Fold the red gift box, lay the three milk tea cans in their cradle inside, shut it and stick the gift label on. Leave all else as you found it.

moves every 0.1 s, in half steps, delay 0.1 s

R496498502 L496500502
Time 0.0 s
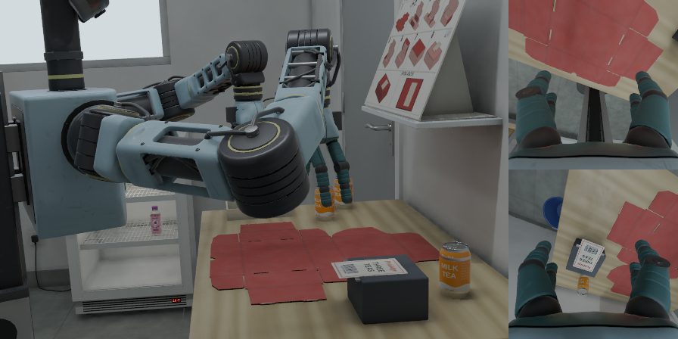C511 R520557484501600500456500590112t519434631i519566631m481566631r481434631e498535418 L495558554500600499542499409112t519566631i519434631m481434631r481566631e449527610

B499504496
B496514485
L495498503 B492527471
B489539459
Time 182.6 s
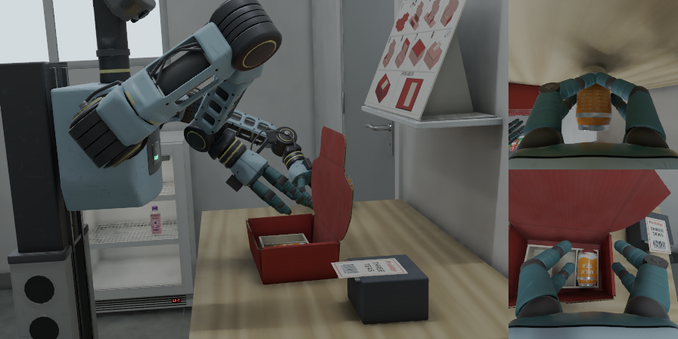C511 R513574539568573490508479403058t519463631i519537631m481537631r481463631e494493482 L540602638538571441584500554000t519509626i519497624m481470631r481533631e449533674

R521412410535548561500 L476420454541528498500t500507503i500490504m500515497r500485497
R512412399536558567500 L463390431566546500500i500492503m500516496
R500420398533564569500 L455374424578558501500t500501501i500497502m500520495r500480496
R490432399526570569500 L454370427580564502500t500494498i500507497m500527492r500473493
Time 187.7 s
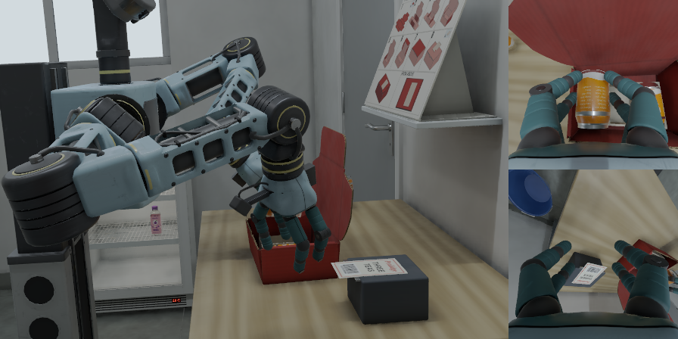C511 R509574464509594532442479578058t519463631i519537631m481537631r481463631e435542421 L514579567570570516508515401028t519522631i519478631m481470632r481531633e493504622

L496528502514498478500
L495554498522496458500
L493568494519498456500e523542358
L491568495512500465500e511538375
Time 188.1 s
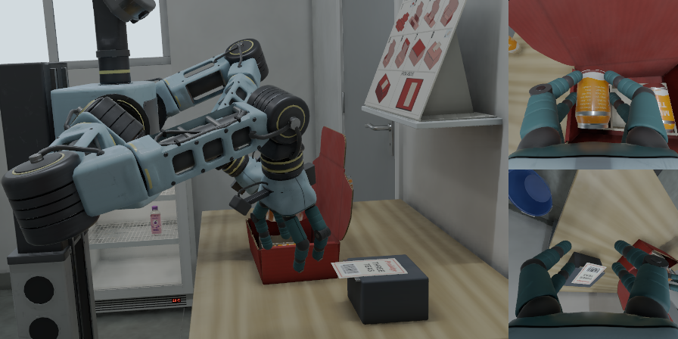C511 R509574465509594532442479579058t519463631i519537631m481537631r481463631e435541421 L515584568578558523512522403028t519522631i519478631m481470632r481531633e497509608

L490552498504500480500e503526417
L490536502
L487520502
L485510501
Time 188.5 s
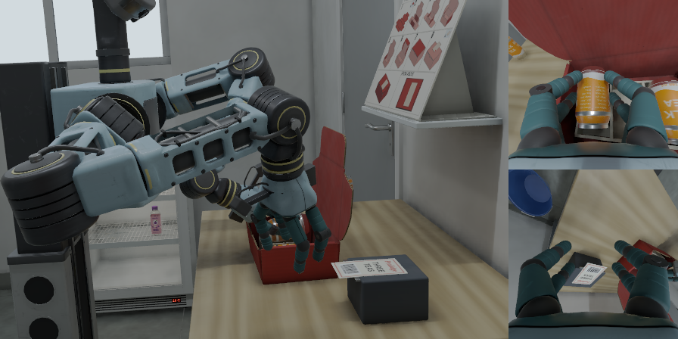C511 R509574464509594532442479578058t519463631i519537631m481537631r481463631e435541421 L514592567584548525515523404028t519522631i519478631m481470632r481531633e498512597

L481502498499500503500
L481500498500500504500
L488502499499502512500
L498506501499502521500
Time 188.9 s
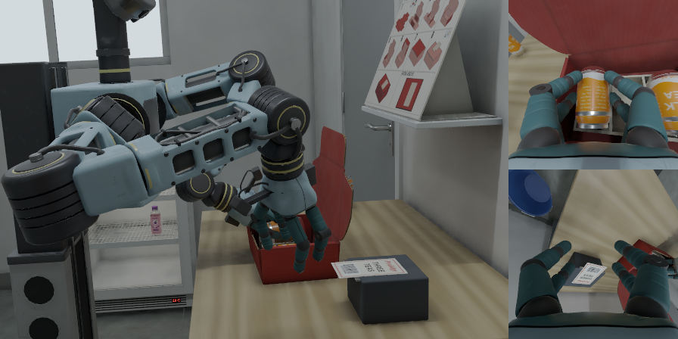C511 R509574464509594532442479578058t519463631i519537631m481537631r481463631e435541421 L511593566584549524515523404028t519522631i519478631m481470632r481531633e498514596

L505508502499500525500
L510508502497500526500
L510506502498500519500
L508502503497500512500
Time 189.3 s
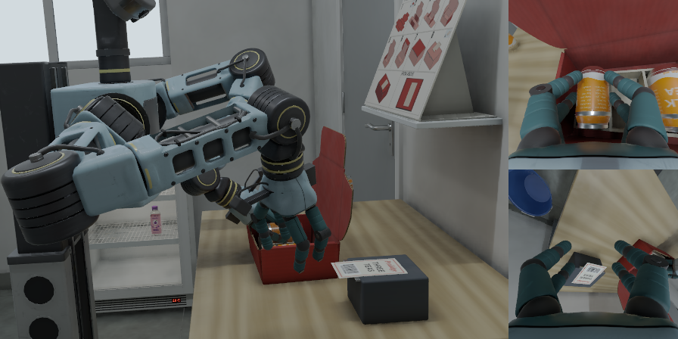C511 R509574465509594532442479578058t519463631i519537631m481537631r481463631e435541421 L512595566576560524511524404028t519522631i519478631m481470632r481531633e498512603

hold
hold
hold
hold
